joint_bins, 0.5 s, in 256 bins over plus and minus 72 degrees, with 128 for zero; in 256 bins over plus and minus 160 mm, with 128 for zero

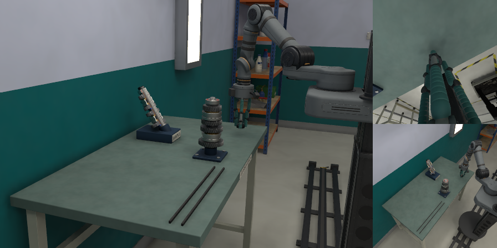R joints 16 21 46 124 0 12 -51, 461 -226 58, 1 0 -100, 16 -99 0, 38. Torso joints 804. Base. Camera 116 1547 516, 32 -91 -25, -94 -34 2

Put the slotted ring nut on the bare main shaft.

116 119 100 142 122 144 122 57 128 128 128 128
